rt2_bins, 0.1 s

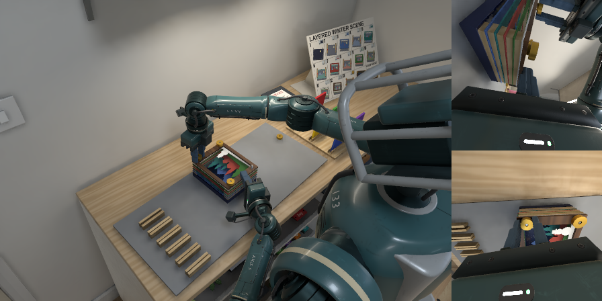R 606 -31 899, 0 0 -100, 14 -99 0, 24. L 444 -74 895, 85 -52 -5, 4 -3 100, 0. Base. Camera 9 515 1694, 48 -55 -69, -73 -68 3

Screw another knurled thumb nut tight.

0 127 128 127 128 128 89 206 128 128 128 128 128 128 254 128 128 128
